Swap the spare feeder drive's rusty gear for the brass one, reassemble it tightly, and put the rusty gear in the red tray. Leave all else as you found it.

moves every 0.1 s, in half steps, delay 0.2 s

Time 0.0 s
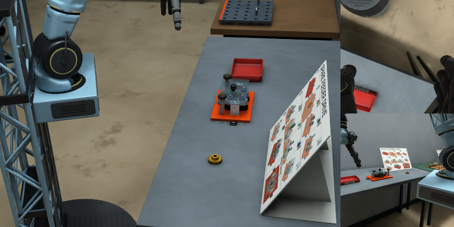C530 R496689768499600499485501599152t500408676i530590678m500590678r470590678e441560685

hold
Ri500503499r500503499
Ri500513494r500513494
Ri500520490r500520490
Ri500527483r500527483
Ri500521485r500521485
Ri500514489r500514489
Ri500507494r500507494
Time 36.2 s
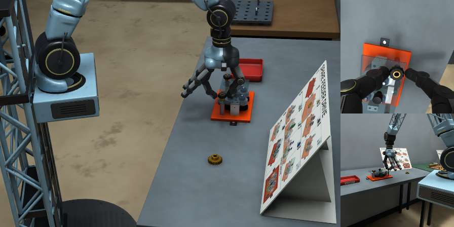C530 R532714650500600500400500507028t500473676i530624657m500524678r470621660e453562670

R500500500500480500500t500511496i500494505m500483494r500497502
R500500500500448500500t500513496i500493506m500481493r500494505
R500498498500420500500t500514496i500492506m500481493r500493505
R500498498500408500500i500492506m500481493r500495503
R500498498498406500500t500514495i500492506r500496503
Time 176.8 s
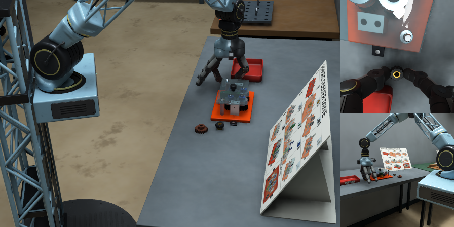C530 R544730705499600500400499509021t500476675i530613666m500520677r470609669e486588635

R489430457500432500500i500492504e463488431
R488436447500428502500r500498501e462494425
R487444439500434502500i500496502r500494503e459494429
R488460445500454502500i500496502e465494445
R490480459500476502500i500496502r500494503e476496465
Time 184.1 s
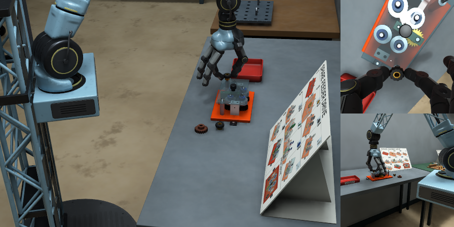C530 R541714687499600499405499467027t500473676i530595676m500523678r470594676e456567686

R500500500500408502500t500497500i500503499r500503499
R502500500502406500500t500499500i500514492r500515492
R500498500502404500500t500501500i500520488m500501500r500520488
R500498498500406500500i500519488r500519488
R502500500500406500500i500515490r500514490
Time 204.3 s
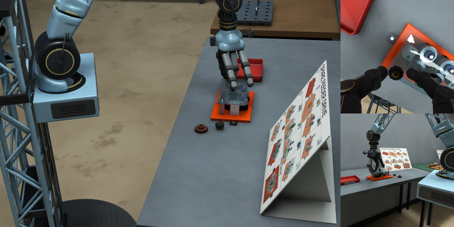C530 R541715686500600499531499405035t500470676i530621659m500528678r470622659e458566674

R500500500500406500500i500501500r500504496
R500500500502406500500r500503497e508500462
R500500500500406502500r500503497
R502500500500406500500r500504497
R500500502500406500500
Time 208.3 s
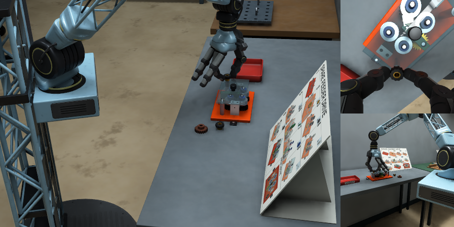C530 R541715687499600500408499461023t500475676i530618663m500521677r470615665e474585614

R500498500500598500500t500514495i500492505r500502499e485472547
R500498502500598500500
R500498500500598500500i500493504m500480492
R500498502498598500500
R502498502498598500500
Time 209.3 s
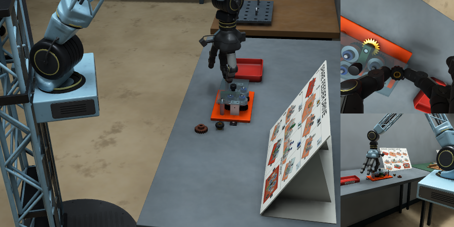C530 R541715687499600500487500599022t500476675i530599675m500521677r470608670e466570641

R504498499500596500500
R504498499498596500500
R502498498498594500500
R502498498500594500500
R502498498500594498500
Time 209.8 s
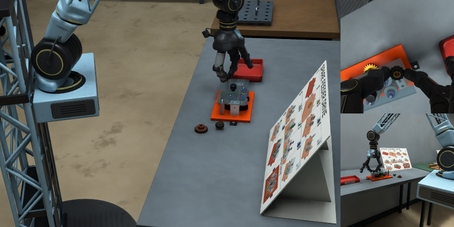C530 R541715687499600500570501571022t500476676i530597676m500521677r470608670e464568651

R502498498498594500500
R502498498498594500500
R501498496500594500500
R501496496500594498500
R501498496500594500500
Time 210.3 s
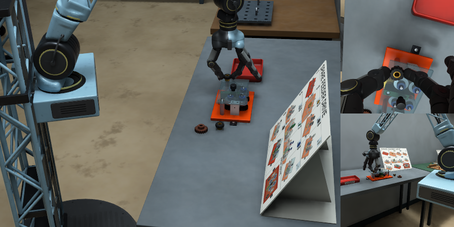C530 R541715687499600500600501500022t500476676i530597676m500521677r470608670e462566660

R499498496500594500500e493498523
R499498496500594500500
R499498496498592500500
R499498496498592500500
R499498496500594500500
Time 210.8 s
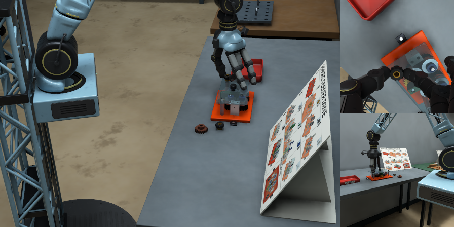C530 R541715687499600500556501417022t500475676i530597676m500521677r470608670e460566668

R497496496500594500500
R498498498498576500500
R498498498498540500500
hold
Rt500513496i500499500m500483494r500499500
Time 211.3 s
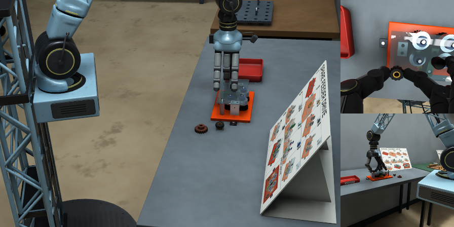C530 R541715687499600500483500401023t500475676i530597676m500521677r470608670e458566676

Rt500515495m500481493
R500498498500508500500t500524490i500502499m500468485r500503498
R500498498500524500500t500537481i500503498m500451469
R500498500500544500500t500541477i500501499m500446463r500506496
R500498500500564500500t500542477i500499500m500446462
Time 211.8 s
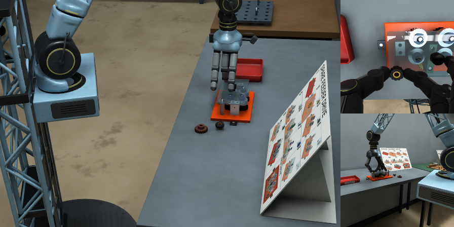C530 R541715686499600500470499404022t500475676i530596676m500521677r470603673e458566677

R498496500500578500500i500498501r500501499e495502519
R498496500500584500500t500540478i500498501
R494498503500570500500m500445462r500502498
R495498505500538500500
hold
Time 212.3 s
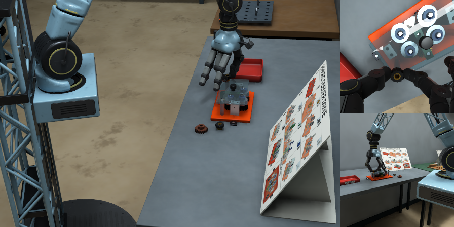C530 R542715686499600500422499437019t500477675i530596676m500520677r470605672e457567682

hold
Rt500532484m500453472
Rt500513495m500480492r500502499
Rt500499500m500499500r500501500
Rm500499500
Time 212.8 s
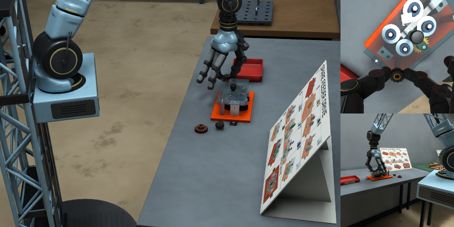C530 R541715686500600499413499450020t500477675i530595676m500521677r470602674e457567683

Rm500500499
Rt500500499m500499499
R498498502t500498500i500505497m500501500r500504497
R498492502t500495500i500512494m500504500r500509494
R500480500t500494500i500520489m500505500r500514491
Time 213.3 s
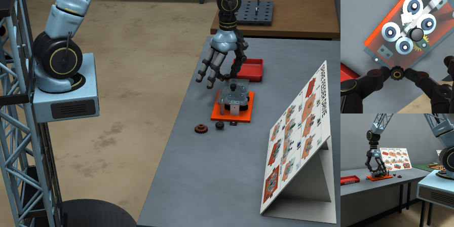C530 R541715687499600499413499451026t500474675i530596676m500524677r470602674e456567684

R499468496t500496500i500519488r500514490
R495456483500494500500i500514490r500512491
R493454465500482500500i500509492r500509493
R486464437500460500500i500506495
R483480418500442500500i500503497r500503497
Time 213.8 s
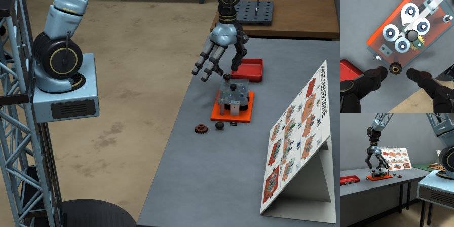C530 R541708685500600500414499449036t500469675i530618663m500528678r470619662e452564682

R483492418500432500500i500505496r500502498
R485500427500428502500i500503497
R486504433498426502500
R488506435498426500500
R486510437500428500500
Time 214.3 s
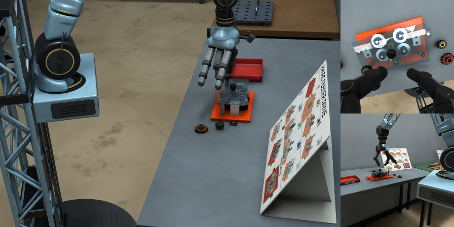C530 R537703667500600500451500413036t500469675i530624658m500529678r470624657e448560670

R487512439500428500500
R486516437500428500500
R486520435500428500500
R486524433498428500500
R485534427498434500500
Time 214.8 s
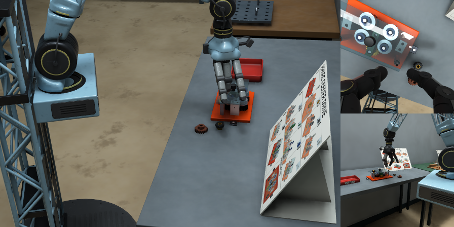C530 R533707648500600500523500403036t500469675i530625657m500529678r470624657e448560660

R483546428500444500500
R488548447500464500500
R494538473500484500500
R497520492
hold
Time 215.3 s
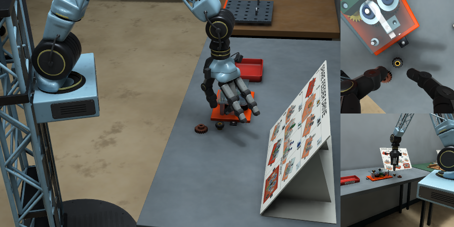C530 R529717632499600500566501425036t500469675i530625657m500529678r470624657e453562650

hold
hold
R502516502t500498501m500502501
R502534500
R500548500
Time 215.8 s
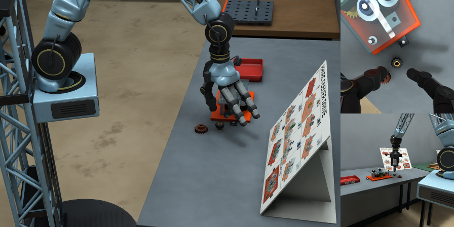C530 R529719631500600500567500425036t500469675i530625657m500529678r470624657e455563649

R500548500
R498536500
R500524500
hold
hold
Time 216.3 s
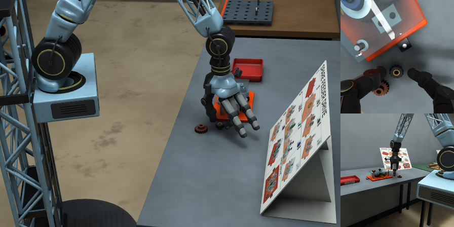C530 R529730631499600500567500425040t500467676i530625657m500530679r470624657e462567648

R500500500
hold
Rt500503500m500497500
Rt500506500m500494500
Rt500509500m500491500
Rt500506500m500494500
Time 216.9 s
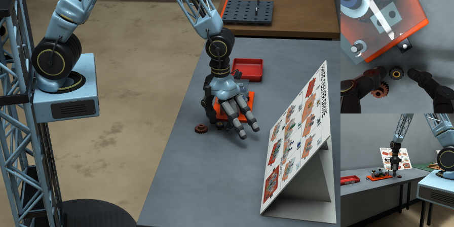C530 R529731631499600500567500425039t500468676i530625657m500530679r470624657e463568648

Rt500506500m500494500
Rt500504499i500499501m500493498
Rt500513495i500494505m500479492r500495504
Rt500521491i500493506m500467484r500493506
R500498500t500524490i500492506m500464482r500492506
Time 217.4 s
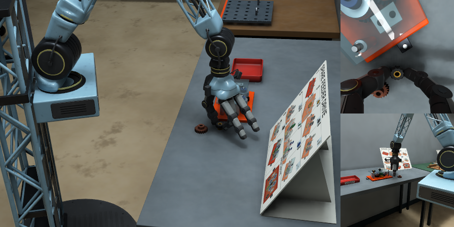C530 R529731631500600500567500425024t500475677i530625657m500523679r470624657e463568648

R500488500i500492506m500464482r500492506
R500474500500494500500t500523490i500492506r500492506
R500454502498470500500i500492505r500492505
R501442504498444500500i500492505r500492505
R501442506500422500500i500492505r500492505
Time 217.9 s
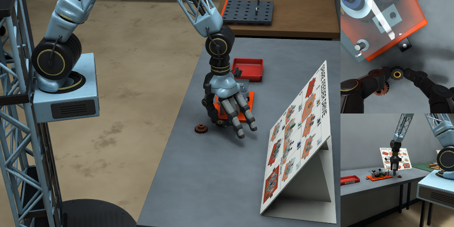C530 R529728631500600500568500426021t500477675i530613666m500521678r470613666e461567648

R501452506500412502500i500492505r500492505e462484474
R503462506500408502500i500492505r500492505
R503468506500410500500i500493504r500493504
R501470506500410500500
R501472508500410500500
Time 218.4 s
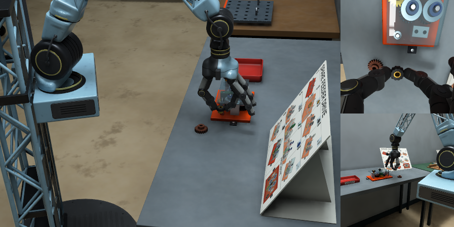C530 R530715633500600499599500487021t500477675i530601674m500521678r470601674e451562644

R501472508500410500500
R502474510500410500500
R502476510498410502500
R502476510498410502500
R503476510500412500500
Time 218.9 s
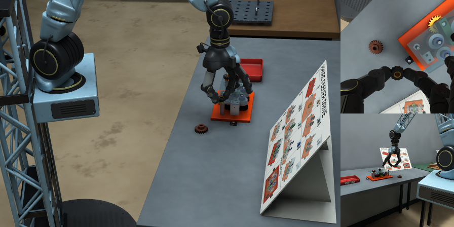C530 R530708635501600500581500559021t500477675i530597676m500521678r470597676e445559640

R503476510500412500500
R504478512500410500500
R504478516500410502500
R502478516500410502500
R503480520500408500500
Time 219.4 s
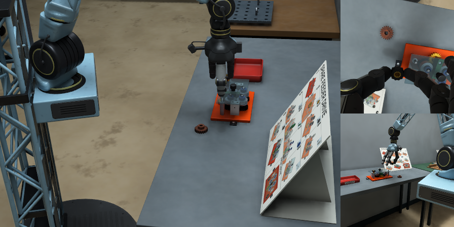C530 R531702637501600500510500600021t500477675i530597676m500521678r470597676e441559637

R503480522500408500500e493502479
R506486525500404500500
R509494531500400502500
R507512533500400502500
R505534530500402500500
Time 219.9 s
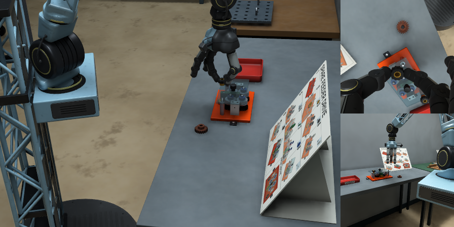C530 R532696643500600500425500566021t500477675i530597676m500521678r470597676e439559632

R503546518500420500500
R502542510500452500500
R501528506500480500500
hold
R500502500
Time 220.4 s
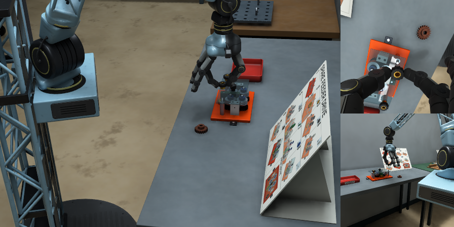C530 R533703649499600500400499497021t500477675i530597676m500521678r470597676e446564624

hold
hold
R498514498500492500500e507510479
R498526498500484500500e514520459
R497532496500482500500e519526453
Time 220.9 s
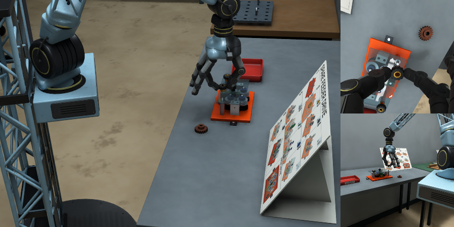C530 R533706650499600499400499492021t500477675i530597676m500521678r470597676e447564623

R498530500500484500500e517524455
R498524502e514518472
R500516500
R500508500
hold
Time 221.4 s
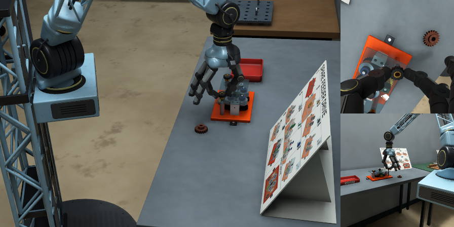C530 R533713649499600499402499480021t500477675i530597676m500521678r470597676e451570613

hold
R498502500500516500500t500512496m500481493
R496502501500536500500t500499500m500499500
R496502501500564498500t500501500
R498502500500588498500t500502500m500499500
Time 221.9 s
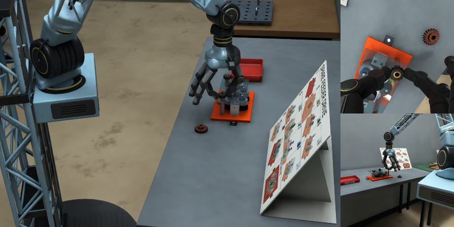C530 R533713649499600499401499488022t500476676i530597676m500521678r470597676e452570614

R500502502500598500500t500502499i500527481m500496499r500527481
R500502502500600500500t500506498i500523485m500490497r500523485
R500500500500598500500t500510497i500510494m500485495r500510494
R500500500500596500500i500492505m500484494r500492505
R502500500500594500500t500510497i500492506r500492506
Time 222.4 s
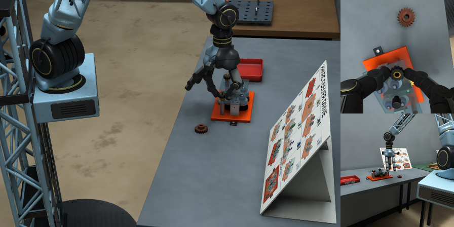C530 R532714650499600500424500565024t500475676i530617663m500522678r470617663e452566625

R502500500500594500500t500509497i500492505m500485495r500492505
R502500500500594500500t500508497i500492505m500486495r500492505
R502500500498594500500t500507498i500492505m500487496r500492505
R502500500498594500500i500492505m500488496r500492505
R502500500500594498500i500494503m500487496r500494503
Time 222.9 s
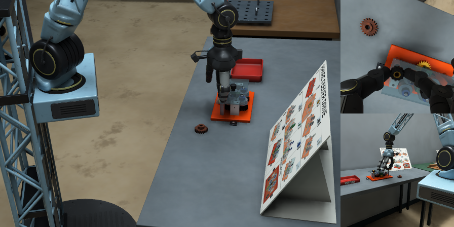C530 R532714650499600500502500600023t500476675i530605671m500522678r470605671e452564635

R502500498500594498500
R502500498500594500500
R504500497500594500500i500497501r500497501
R502500498500594500500m500488496
R502500498500594500500t500506498
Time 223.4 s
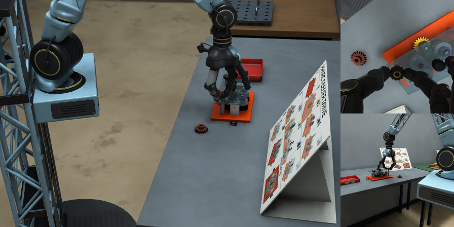C530 R533714650499600500578501562023t500475676i530598675m500522678r470597675e452562643

R501500496500594500500m500490496
R501500496498592500500
R499500496498594500500t500507498m500489496
R499500496500594500500t500509497m500487495
R499500496500594500500t500510497m500485495e503500518
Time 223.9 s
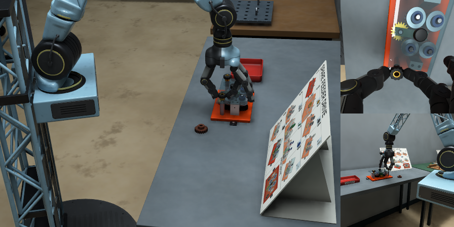C530 R533714650499600500598501480023t500474676i530595676m500521678r470595676e452562651

R499500496500594500500
R499500496500594500500
R498500498498594500500m500487496
R498500498498594500500
R498500498500594500500t500509497m500489496
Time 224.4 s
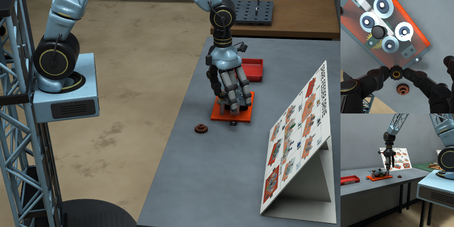C530 R533714650499600500546501411023t500474676i530595676m500520678r470595676e453562657

R498502498500594500500t500508498m500490497
R498502498500594500500t500507498m500492497
R498500500498594500500t500506498m500493497
R498500500498594500500i500501500r500501500
R500502500500594500500
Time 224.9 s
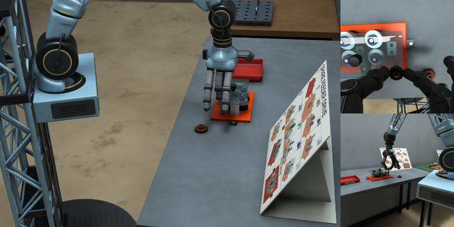C530 R533714649499600500469500405023t500474676i530595676m500521678r470595676e453562664

R500500500500594500500t500509497m500489496
R498500500500592500500t500511496m500484494
R498502500498592500500t500512496i500499500m500483494r500499500
R500500500498594500500t500512496m500482493e504506528
R500500500500578500500i500499500
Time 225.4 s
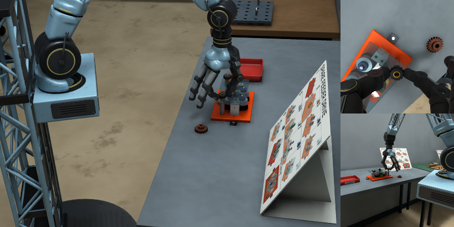C530 R532714650499600500407499463023t500475676i530596676m500521678r470596676e454563673

R500500500500540500500
Rm500483494
hold
hold
Rt500506498m500490497
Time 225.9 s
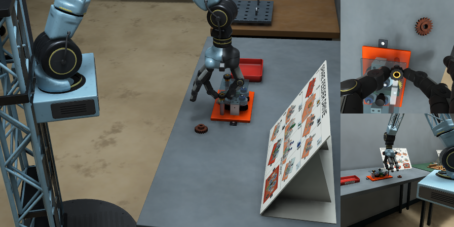C530 R532714650499600500401499515022t500475676i530595676m500521678r470595676e454564677

R500500498500498500500t500501500m500499500e500502510
R500500498500494500500t500499500m500501500e500502510
R500500500500486500500
R500500498500464500500t500499500
R500500498500442500500t500499500m500501500
R500500500500424500500t500495500m500504500
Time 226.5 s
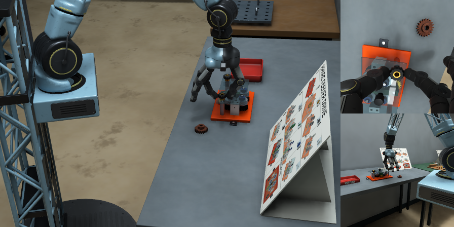C530 R532714650499600500400499510026t500473676i530595676m500523678r470595676e454565678

R500500500500412500500m500504499
R500500500500408500500
R500498498502408500500t500499500i500514493m500502500r500514492
R500500498502406500500i500520489r500517491
R500500498500406500500t500501500i500522486m500501501r500517490
